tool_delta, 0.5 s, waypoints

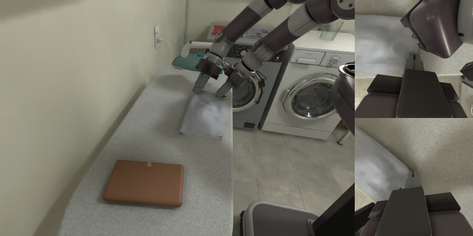R 93 415 708, -44 83 -35, -54 6 84, 2. L 188 416 689, -48 86 15, 39 5 92, 6. Camera 1314, 2 62 78, 100 -3 0

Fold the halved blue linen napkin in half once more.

R527483482500500500499 L512479473501500501494
